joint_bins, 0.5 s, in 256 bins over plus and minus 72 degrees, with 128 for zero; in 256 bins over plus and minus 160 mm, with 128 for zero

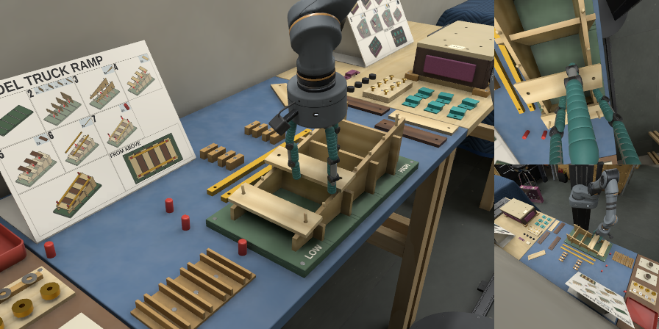R joints -70 48 44 103 -26 48 100, 449 232 83, -7 -19 -98, -98 -16 10, 75. Torso joints 831. Base. Camera 314 1048 572, 28 -82 -50, -94 -33 0

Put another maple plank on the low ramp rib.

128 128 129 128 128 127 129 131 128 128 128 128
